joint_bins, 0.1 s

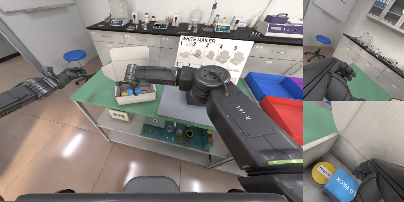R joints 92 -1 -102 69 62 -63 70, 605 110 844, 0 0 -100, 98 18 0, 69, tips 12 -2 105, 18 80 105, 3 80 105, -10 81 102, -23 79 90. L joints 86 81 -95 101 39 -9 130, 611 363 967, 59 -75 -29, -79 -62 2, 48, tips 13 -9 105, 18 -70 105, 3 -70 105, -10 -71 102, -23 -72 92. Torso joints 603. Base. Head 0 48. Camera 133 2 1272, 67 0 -75, 0 -100 0

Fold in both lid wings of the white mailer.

130 128 130 128 130 127 126 195 128 123 128 128 133 128 128 134 128 128 132 128 128 134 128 128 128 128 128 128 128 128 152 128 128 128 128 128 128 128 128 128 128 128 128 128 128 128 128 128 128 128 128 128
